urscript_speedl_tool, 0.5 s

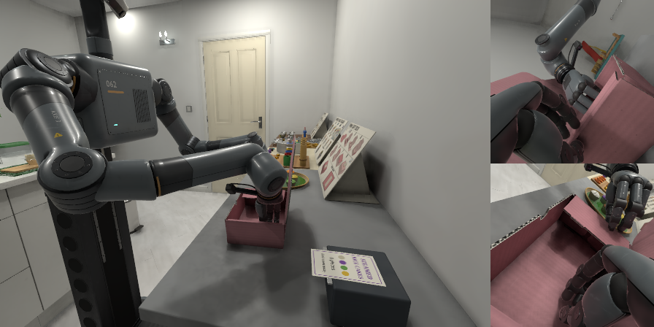R 50 343 585, 1 100 0, 19 0 98, 6, tips 17 36 123, 24 57 125, 6 58 125, -14 58 121. L 87 289 746, 31 73 -60, 16 58 80, 14, tips 18 -37 120, 26 -70 123, 6 -66 122, -13 -40 64. Base. Camera 362, -1 25 97, 100 2 0

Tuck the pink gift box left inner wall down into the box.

speedl(in_tool([0.000, 0.000, 0.000, 0.00, 0.00, 0.00]), a=5) # right
rq_move(219) # right
set_thumb([0.000, 0.000, 0.000]) # right
set_index([0.000, 0.000, -0.001]) # right
set_middle([0.000, 0.000, 0.000]) # right
set_ring([0.000, 0.000, 0.000]) # right
speedl(in_tool([0.012, -0.010, 0.020, -0.38, -0.12, 0.20]), a=5) # left
rq_move(141) # left
set_thumb([-0.005, 0.051, 0.012]) # left
set_index([0.001, -0.030, 0.008]) # left
set_middle([0.000, -0.022, 0.008]) # left
set_ring([0.000, 0.000, 0.008]) # left
set_base([0.000, 0.000, 0.000])
